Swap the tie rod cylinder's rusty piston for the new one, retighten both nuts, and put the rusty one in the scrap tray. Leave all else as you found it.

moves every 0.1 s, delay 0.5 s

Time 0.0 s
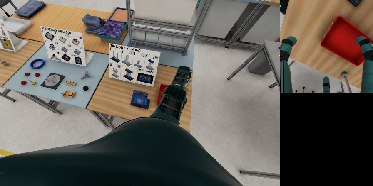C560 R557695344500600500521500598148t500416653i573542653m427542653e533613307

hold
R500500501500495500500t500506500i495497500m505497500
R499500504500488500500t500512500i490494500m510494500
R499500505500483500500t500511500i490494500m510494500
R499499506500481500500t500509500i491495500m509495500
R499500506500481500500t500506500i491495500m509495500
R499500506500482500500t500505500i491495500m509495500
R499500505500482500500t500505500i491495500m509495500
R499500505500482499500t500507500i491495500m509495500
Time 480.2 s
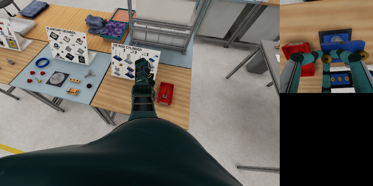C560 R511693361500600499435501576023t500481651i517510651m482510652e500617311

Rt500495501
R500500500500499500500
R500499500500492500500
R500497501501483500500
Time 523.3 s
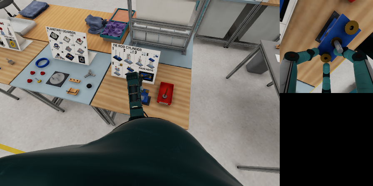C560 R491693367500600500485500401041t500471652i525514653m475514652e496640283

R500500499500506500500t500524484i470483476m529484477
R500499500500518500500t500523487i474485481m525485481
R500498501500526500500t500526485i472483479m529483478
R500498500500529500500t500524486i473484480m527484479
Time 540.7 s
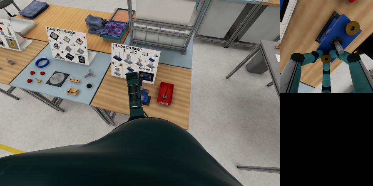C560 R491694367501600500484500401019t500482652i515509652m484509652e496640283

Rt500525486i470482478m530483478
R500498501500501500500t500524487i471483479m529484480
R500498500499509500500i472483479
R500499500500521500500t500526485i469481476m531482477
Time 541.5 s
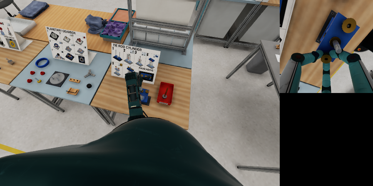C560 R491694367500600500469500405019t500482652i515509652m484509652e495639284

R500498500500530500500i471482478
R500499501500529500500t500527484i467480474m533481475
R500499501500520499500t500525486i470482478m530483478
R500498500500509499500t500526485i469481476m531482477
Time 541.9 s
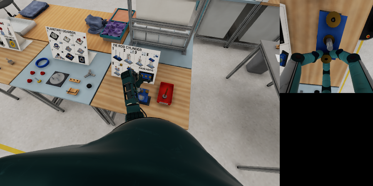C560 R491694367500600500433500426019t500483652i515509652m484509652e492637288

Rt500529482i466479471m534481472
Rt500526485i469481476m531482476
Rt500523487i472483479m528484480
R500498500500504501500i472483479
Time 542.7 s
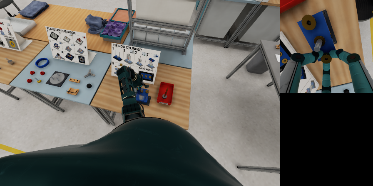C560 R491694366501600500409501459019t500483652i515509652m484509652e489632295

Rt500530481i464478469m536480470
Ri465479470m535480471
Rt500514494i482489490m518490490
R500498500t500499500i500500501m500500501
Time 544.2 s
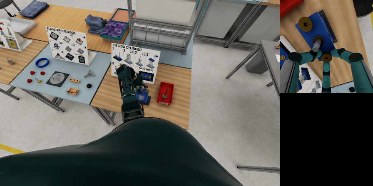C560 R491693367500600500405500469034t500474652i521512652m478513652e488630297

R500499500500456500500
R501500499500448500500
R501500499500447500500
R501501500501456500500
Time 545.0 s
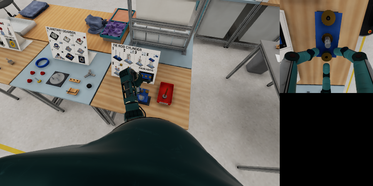C560 R491693367500600499449500414042t500471653i525515653m475515652e494638286

hold
hold
hold
R500501499
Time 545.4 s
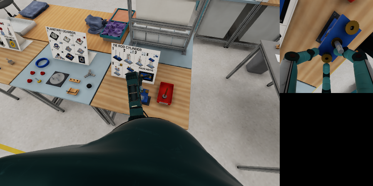C560 R491693367500600500484500401042t500471653i525514653m475515652e496639284

R500501499500499500500
hold
hold
Rt500504500i496498500m503498500
Rt500510500i491495500m508496500
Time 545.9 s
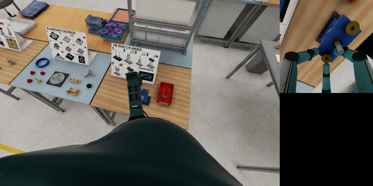C560 R491693367500600500484500401042t500471653i525514653m475515652e496640284

Rt500512500i489494500m510494500
Rt500511500i490494500m510494500
Rt500503500i495497500m504498500
Rt500504498i495497497m503498498
R500501500t500517491i480488487m519489488
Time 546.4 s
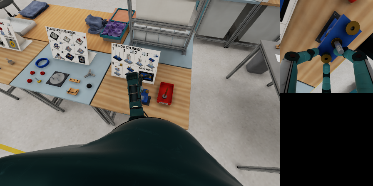C560 R491694367500600500485500401038t500473653i524514653m476514652e496640283

Rt500527484i469482476m530483478
R500500500500504500500t500528483i467481474m532481476
R500499500500515500500t500530481i465480471m534480473
R500499500500525500500t500531480i464479469m536479471
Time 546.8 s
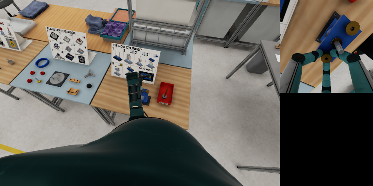C560 R491693367500600500485500401022t500481654i517510654m483510653e496640284

R500499500500529500500m536479470
R500499500500529500500i463479468
R500499500500529500500
R500499500500530500500
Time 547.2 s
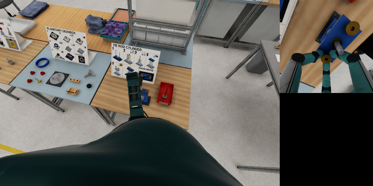C560 R491694367500600500480500402019t500483652i515509652m484509652e495639284

R500499500500530500500
R500499500500529500500
R500499500500529500500t500531480
R500499501500526500500
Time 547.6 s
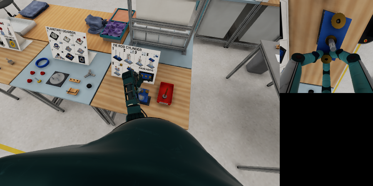C560 R491694367500600500446500416018t500483652i515509652m484509651e493638287

R500499501500515499500
hold
hold
R500499501500506501500
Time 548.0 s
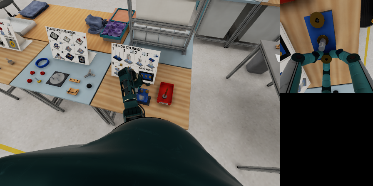C560 R491694367500600500412500452018t500483652i515509652m484509651e489632294

R500499501500512501500
R500499500500510500500
hold
hold
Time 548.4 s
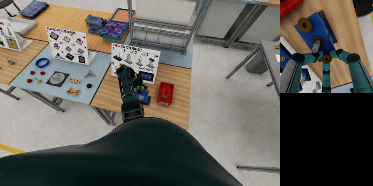C560 R491694367501600500405501470018t500483652i515509652m484509651e488630297

Rt500524486i470483478m529483479
Rt500509496i489493494m511494494
Rt500499500i501500500m500500501
Rt500499500m499500500
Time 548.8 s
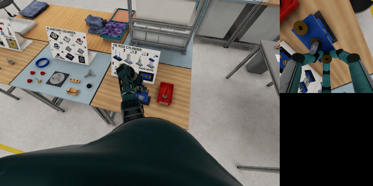C560 R491694366500600500402500482018t500483652i515509652m484509651e488628299

Rt500499500i501501500m499501500
Rt500498499i501501499m499501499
Rt500495499i505503499m495503499
R500500500t500490500i509505500m491505500
Ri507504500m493504500
Rt500495501m496502501
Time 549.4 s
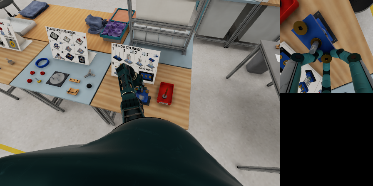C560 R491694367500600500402500482024t500481653i517510653m482510652e488628300

R500500500500499500500t500499500
R500498500500492500500
R500497500500483500500
R500498499500472500500
R500500499500463500500
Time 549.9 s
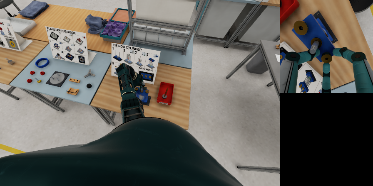C560 R491694367500600500402500482041t500471652i525514652m475514652e488628300

R500500499500459500500
R501500500500458500500
R501500500500458500500
R501500500500460500500
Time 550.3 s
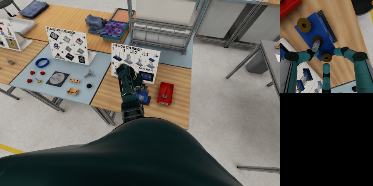C560 R491693367500600500407500464042t500471652i525515652m474515652e489632295

R501502500501468501500
R501503500501477501500
R501502500500488500500
hold
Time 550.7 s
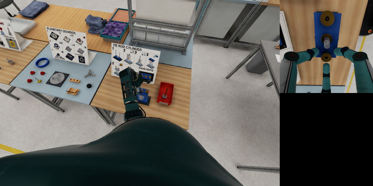C560 R491693367500600500438500422042t500471652i525515652m475515652e492637288

hold
Rt500502500i499499500m502499500
Rt500508500i494496500m507496500
R500500500t500511500i491495500m510494500
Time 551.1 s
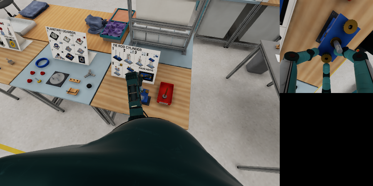C560 R491693367500600500482500402042t500471652i525515652m475515652e496640284

Rt500512500i490495500m511494500
Rt500505500i491495500m505497500
Rt500499500i496498500m500500499
Rt500514493i484491491m519489489
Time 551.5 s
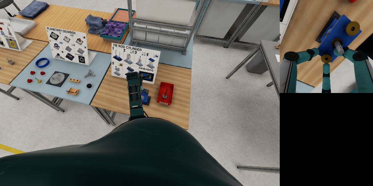C560 R491694367500600500485500401040t500472652i525514652m475514653e496640284

Rt500524486i473484480m531482478
R500501500500502500500t500525486i473484480
R500500500500512500500m531482478
R499499499500523500500t500524487i472484480m532481477
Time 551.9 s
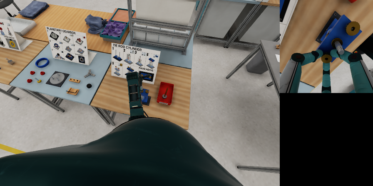C560 R491693367500600500485500401023t500481653i517510653m482510654e496640284

R499500499500529500500t500524486i472484479m533481476
R499500500500530500500t500526484i470483476m534480474
R499499500500530500500t500529482i467481472m537478470
R500499500500529499500t500531479i464479468m539477466
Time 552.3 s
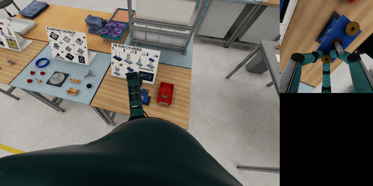C560 R491694367500600500481500402019t500483651i515509652m483510652e496640283

R500500500500529499500t500533478i463479466m540477464
R500499500500530500500
R500499500500531500500
R498499499499529500500t500529480i461478466
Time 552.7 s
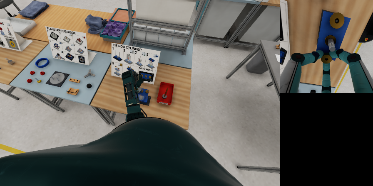C560 R491694367499600500438500421019t500483652i515509651m484509652e492637288

R497499499500519500500
Rt500526482i462479467m542476464
Rt500528481i462479466m542476462
Rt500530480i461479465
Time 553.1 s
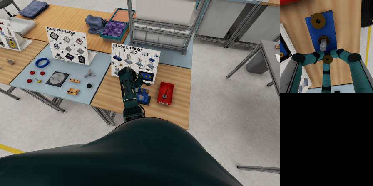C560 R492694367500600500414500449018t500486650i516509651m483510652e490634292

R498499500500502500500t500530479i461478464m542476461
R498499500500508500500
R498500500500513500500
R498500500500510500500i460479464m542476460
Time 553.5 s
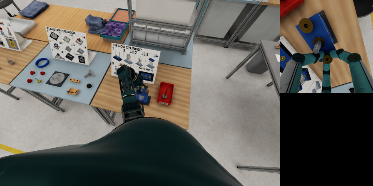C560 R492694367500600500405500469018t500485651i515509651m483510652e489630297

Rt500531479i460478463m543476460
Ri458478462
R497499499t500529480i458478462m543476459
Rt500523486i465482474m535480472
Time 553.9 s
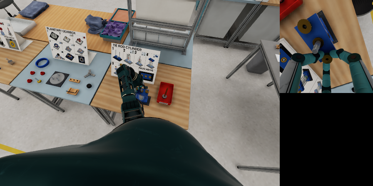C560 R491694367500600500403500475018t500485651i515509651m483510652e488630298

Rt500508496i486493493m514492493
Rt500499500i500500501m500500501
Rt500499500i501500500m499501500
Rt500499499m499501499
Rt500499499i501501499m498501499
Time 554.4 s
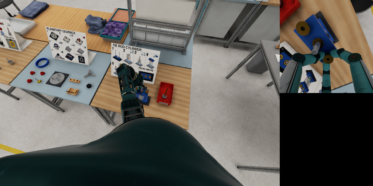C560 R491694367501600500402501481018t500487650i517510652m484509652e488628299

Rt500495499i504502499m495503499
Rt500490501i508505500m492504500
Rt500488501i506504500
Rt500492502i503502501
Rt500497501m499501500
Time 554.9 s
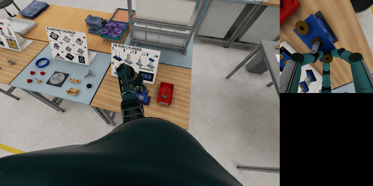C560 R491693367501600501402501481024t500482651i519511652m482510652e488628299

R500497500500495500500
R500494500500491500500
R500490500500493500500
R500488499500496500500
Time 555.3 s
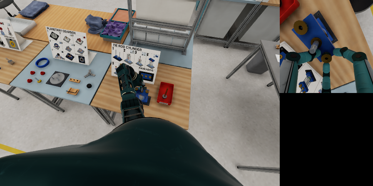C560 R491693367500600500402501481041t500472652i525515652m475514652e488628299

R500486499500497500500
R500487500
R500492501499499500500
hold
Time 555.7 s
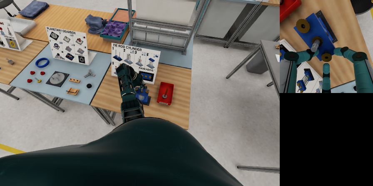C560 R491692367500600500404500473042t500470652i525515653m475515652e488630297

hold
hold
hold
hold
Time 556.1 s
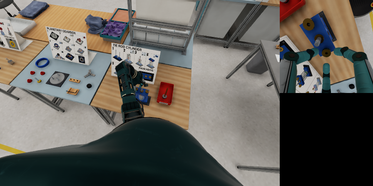C560 R491686367500600500405500470042t500470652i525515653m475515652e488630297

R500499500
R500499501
hold
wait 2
R500492500
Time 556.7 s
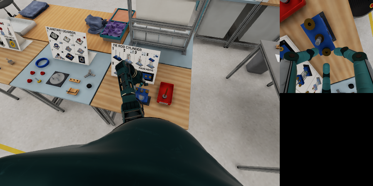C560 R491686367500600500405500470042t500470652i525515653m475515652e488630297

R501485499
R507484497
R513488496
R518494495
R521498495500501500500
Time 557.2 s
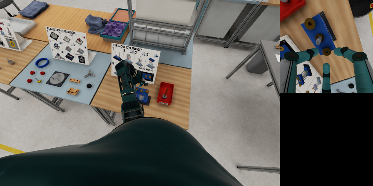C560 R491686367500600499405500470042t500470652i525515653m475515652e488630298

R521500494500502500500
R521500494500502500500
R520500494
R520501495500501500500
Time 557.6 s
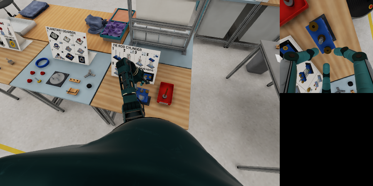C560 R495679366500600500405500470042t500470652i525515653m475515652e491631296

R518506496
R516513496
R510517497500499500500
R503519499500498500500
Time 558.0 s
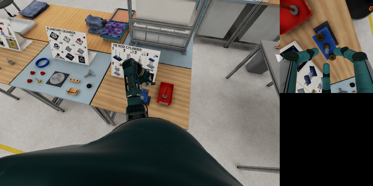C560 R503679364500600500404500472042t500470652i525515653m475515652e494633294

R500520499500497500500
R500518499500496500500
R500513500501497500500
R500507500501497500500
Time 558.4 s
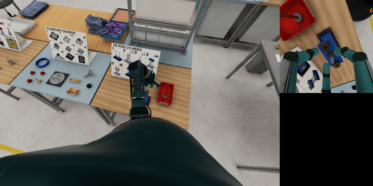C560 R511682362500600500404500473042t500470652i525515653m475515652e497635292

R500505500500497500500
R500504500500497500500
R500503500
R500501500
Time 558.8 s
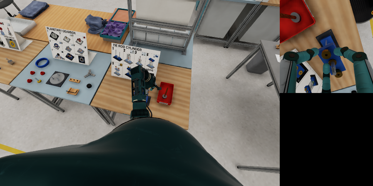C560 R512690361500600499405500468042t500470652i525515653m475515652e498636290

hold
hold
Rt500505500i495497500m504498500
Rt500511500i490494500m509495500
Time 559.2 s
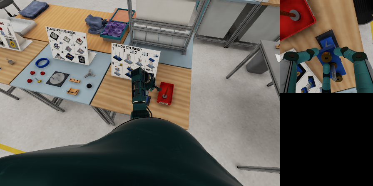C560 R511693361500600500407500464042t500470652i525515653m475515652e498637289

Rt500512500i489494500m510494500
Rt500511500i493496500m510494500
Rt500505500i495497499m504498500
Rt500507496i489494494m509495495
Rt500519488i473485482m525486483
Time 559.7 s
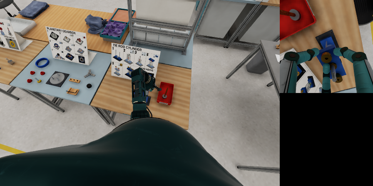C560 R511693361500600500407500464034t500475652i522512653m478513652e498637289

Rt500528481i464479470m535480471
Rt500528482
Rt500531479i462478465m538478467
Rt500533477i460477462m540477464
